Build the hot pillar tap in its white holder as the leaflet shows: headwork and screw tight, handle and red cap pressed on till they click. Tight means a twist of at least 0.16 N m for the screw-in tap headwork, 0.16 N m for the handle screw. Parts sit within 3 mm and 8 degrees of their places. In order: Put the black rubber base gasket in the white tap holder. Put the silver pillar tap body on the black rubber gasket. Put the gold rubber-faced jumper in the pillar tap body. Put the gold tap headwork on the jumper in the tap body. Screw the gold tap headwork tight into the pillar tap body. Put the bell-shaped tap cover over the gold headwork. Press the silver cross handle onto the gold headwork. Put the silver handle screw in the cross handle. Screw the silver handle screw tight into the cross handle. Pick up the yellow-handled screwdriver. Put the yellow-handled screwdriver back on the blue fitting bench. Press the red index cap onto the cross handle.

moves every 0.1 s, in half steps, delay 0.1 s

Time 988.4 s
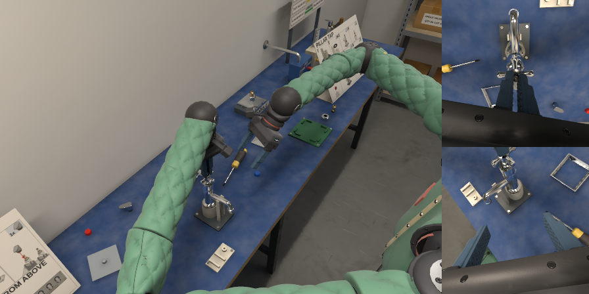C543 R514688437447583480461498592080e634656536 L483692422497600499417497444008e459658302

L502496499500560500500
L502496499500538500500
hold
hold
hold
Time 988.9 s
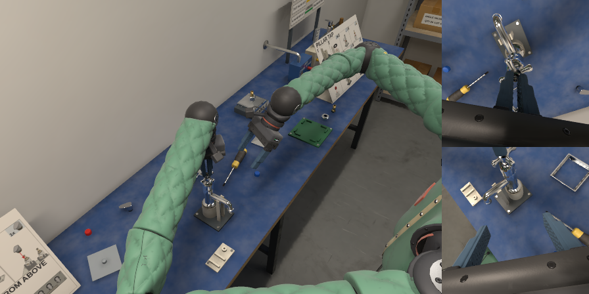C543 R514688437447583480461498592080e634656536 L483692421497600500403497475008e459659302

L502498499500500500507
hold
hold
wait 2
L504496498500480500500
L504496498500442500500
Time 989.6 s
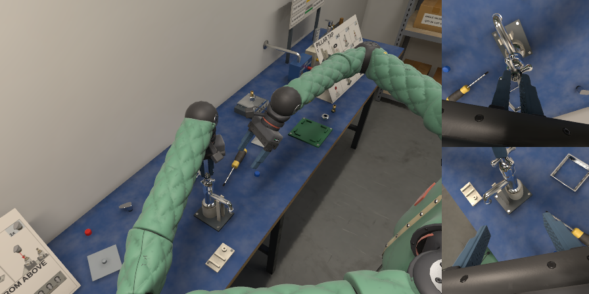C543 R514688437447583480461498592080e634656536 L483692421497600500403497475015e459659302

L502496499500416500500
L502498499500408500500
L502498499501408502500
L502498499501406502500
L503498501500404500500
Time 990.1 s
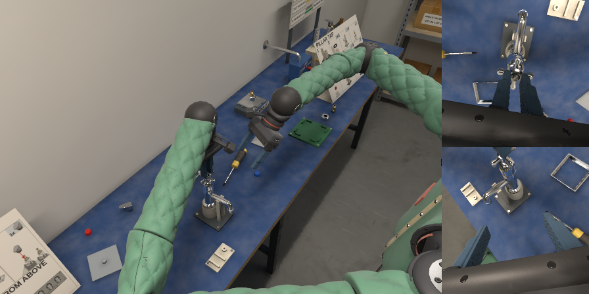C543 R514688437447583480461498592080e634656536 L484692422497600498442497419015e459660302

L503498501500406500500
L503496501500404500500
L502496499500406500500
L502496499500406500500
L502498499500404500500
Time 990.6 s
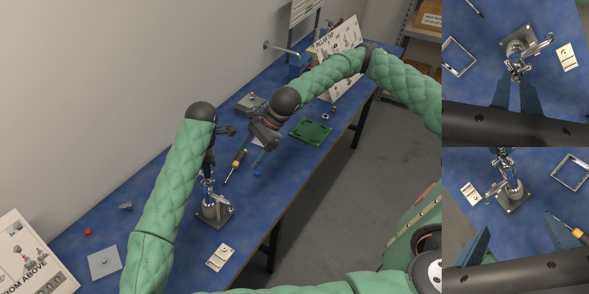C543 R514688437447583480461498592080e634656536 L485692424500600497524497403015e459662303

L504498498500406500500
L504498498500406500500
L502496499498406501500
L502496499498404501500
L502498499500408500500
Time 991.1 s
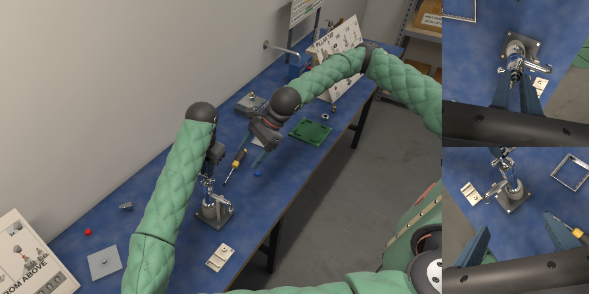C543 R514688437447583480461498592080e634656536 L484692425502600497590497456015e459665303

L502498499500404500500
L502496499500420500500
L504496498500456500500
hold
hold
